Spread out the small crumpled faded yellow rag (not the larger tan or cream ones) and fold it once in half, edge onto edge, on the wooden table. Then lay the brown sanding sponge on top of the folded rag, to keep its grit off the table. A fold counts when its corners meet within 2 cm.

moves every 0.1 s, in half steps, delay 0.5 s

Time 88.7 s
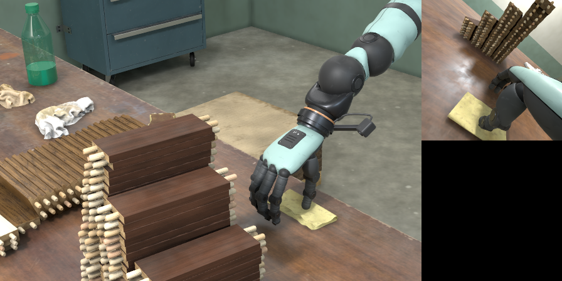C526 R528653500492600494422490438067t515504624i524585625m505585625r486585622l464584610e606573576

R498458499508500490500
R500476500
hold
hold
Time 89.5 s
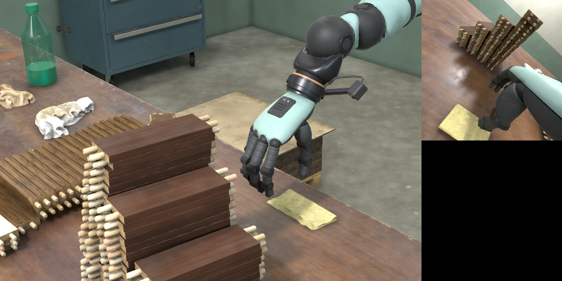C526 R526637499500600500422500438067t515506624i524587625m505587625r486588621l463587610e605573574

R479486569503512499500
R475482589503514497500
R475482599501516496500
R472482602501518496500
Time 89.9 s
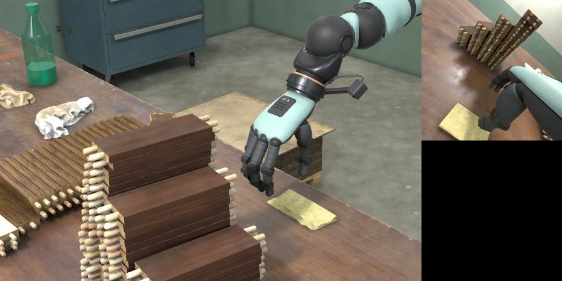C526 R526637500500600500422500438067t515506624i524587625m505587625r486588621l463587610e605573575

R470482602503518497500
R466482600503518497500
R462486599503518497500
R456488599501518496500
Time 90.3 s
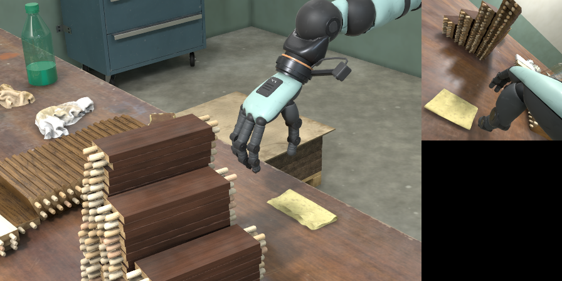C526 R522634516502600501416502446067t515506624i524587625m505587625r486588621l463587610e609573579

R451492595501518498500
R445498593502518501500
R440502589501518503500
R434504585501518504500
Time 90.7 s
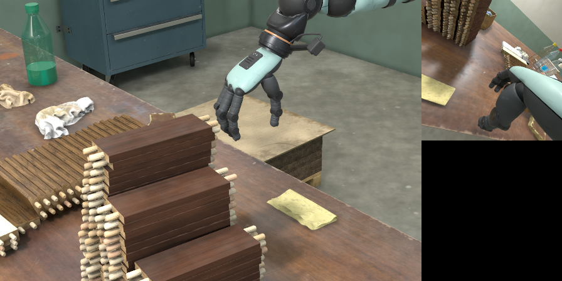C526 R515630539505600502409505458067t515506624i524587625m505587625r486588621l463587610e613573581

R429510581501520504500
R426514576500520506500
R423516572500518506500
R424518570501518504500
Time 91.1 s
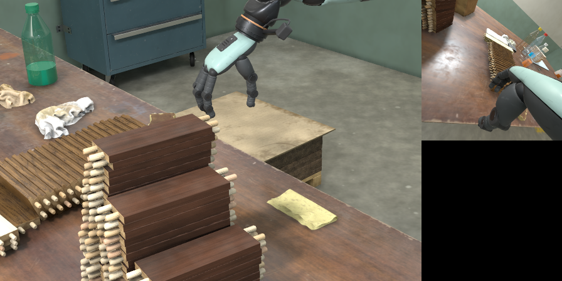C526 R504629560506600502405506471067t515506624i524587625m505587625r486588621l463587610e608573580

R423516568501518504500
R432516560501516504500
R450512546501512504500
R466508530501508504500
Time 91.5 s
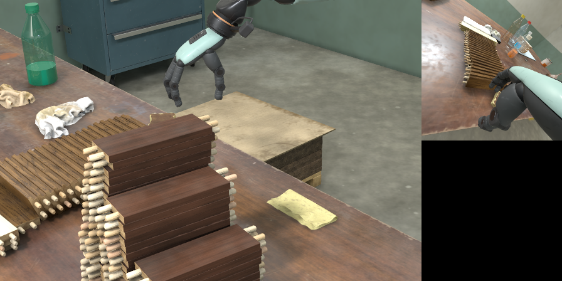C526 R487631577502600500401502485067t515506624i524587625m505587625r486588621l463587610e596572582

R484504515501504503500
hold
hold
hold
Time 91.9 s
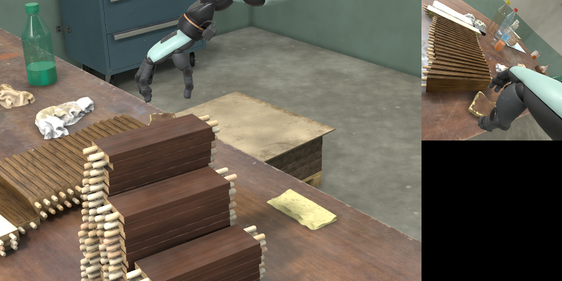C526 R471635591500600500400500498067t515506624i524587625m505587625r486588621l463587610e580568586

R501520498
R503538497
R504544495
R503542497
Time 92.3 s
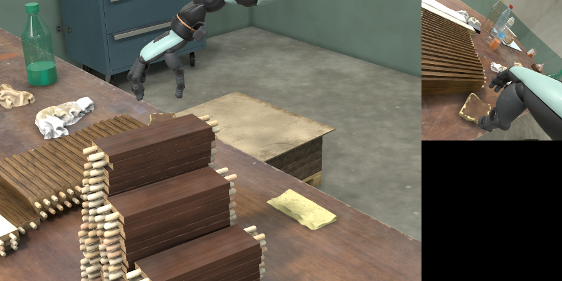C526 R468636594498600500400498500067t515506624i524587625m505587625r486588621l463587610e576566587

R503540499
R502536501
R499532502
R500528500
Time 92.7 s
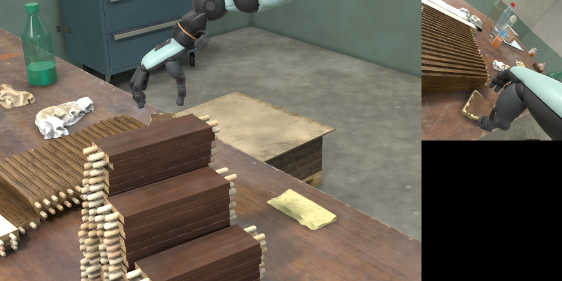C526 R469641594498600500400498500067t515506624i524587625m505587625r486588621l463587610e575565587

R500518500
hold
hold
hold
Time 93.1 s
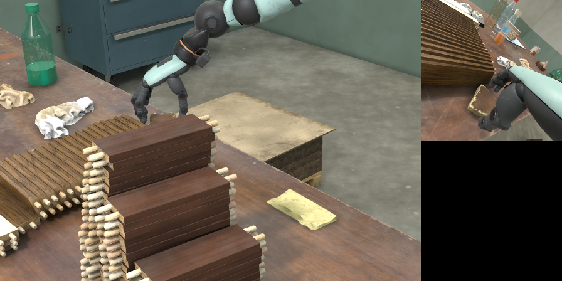C526 R469650594498600500400498500067t515506624i524587625m505587625r486588621l463587610e571564587

Rt500503500i500497500m500498500r500498500
Rt500507500i499494500m500495500r501494500l501496500
Ri499491500m500492500r501491500l501493500
Rt500506500i499494500m500495500r500495500l502491499
Rt500505500i500495500m500495500r500495500l500498499
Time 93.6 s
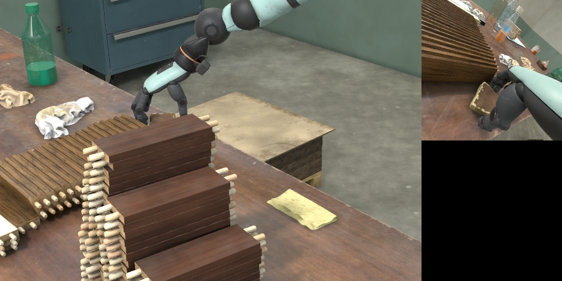C526 R469653594498600500400498500067t515506624i524587625m505587625r486588621l463587610e569563588

Ri500496500m500496500r500496500l501497500
Rt500504500
Rt500502500i500499500m500499500r500496500l501496500
Rt500506500i500497500m500499500r500495500l501495500
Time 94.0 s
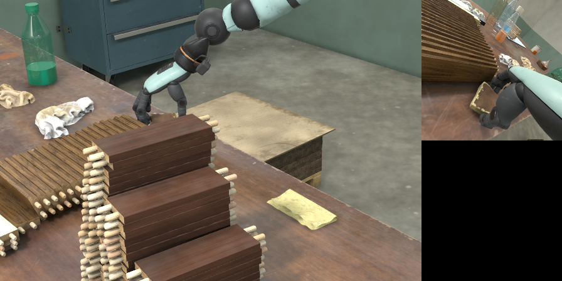C526 R469653594498600500400498500054t515511624i524580625m505581625r486581621l465581610e569563588

hold
Rt500506500r500496500
Rt500506500i500497500m500498500l500498500
Ri500497500r500497500
Rt500506500i500496500m500498500r500496500l500498500
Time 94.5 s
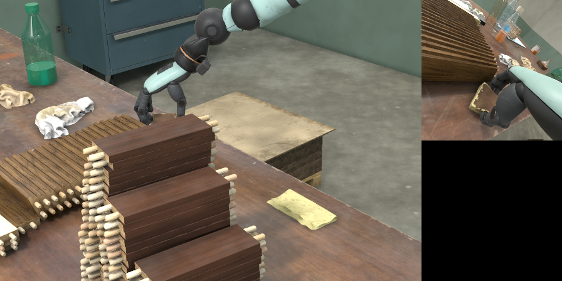C526 R469653594498600500400498500048t515514624i523578625m505577625r487576622l466576609e569563588

Rm500498500l500498500
R500496500t500503500r500496500l500498500
R504476501m500498500r500496500l500498500
R507452505l500498500
R512432502
R517422495r500497499l500499500
R536434470500492500500
R554452445500484500500
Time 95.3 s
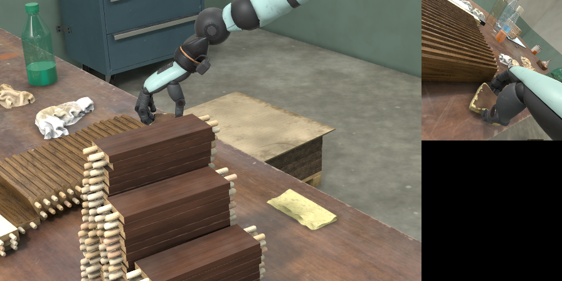C526 R469653594498600500400498500041t515518625i523574625m505574625r487571622l467570609e569563588

R566474428499482497500
R569488421498482499500
R568494416500480500500t500503499
R570498417500480500500
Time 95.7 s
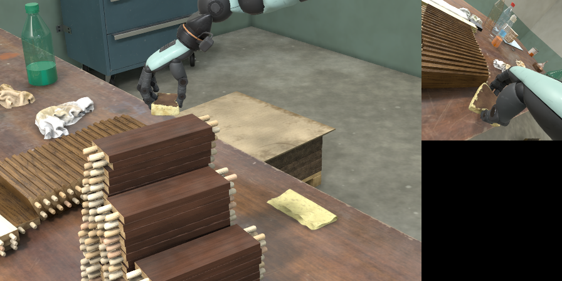C526 R471639594498600500400498500041t515518625i523574625m505573625r487569622l468568610e579567586

R566498417500480500500
R566500415498480499500
R563502412498482499500
R563504412500482500500
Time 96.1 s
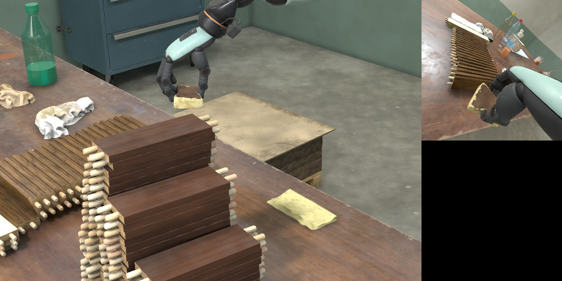C526 R485631579498600500401498488041t515517625i523574625m505573625r487568622l468568610e594571583

R561508412500482500500
R558510410498482499500
R554512409498482499500
R552514408500482500500
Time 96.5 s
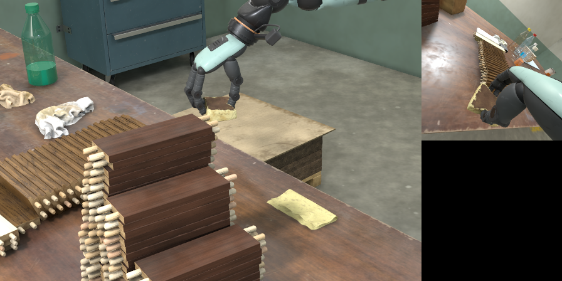C526 R500631561498600500404498473041t515517624i523574625m505573625r487568622l468568610e608573581

R554516409500482500500
R554518409498482499500
R551518412498484499500
R544514418500486500500
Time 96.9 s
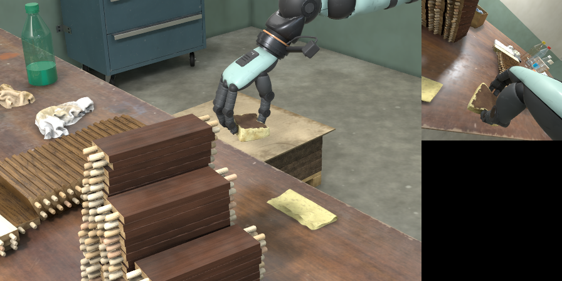C526 R514632541498600500408498460041t515517624i523574625m505573625r487568622l468568610e616573582

R535510438501488498500
R524506458498492499500
R512504479500496500500
R504500495500498500500
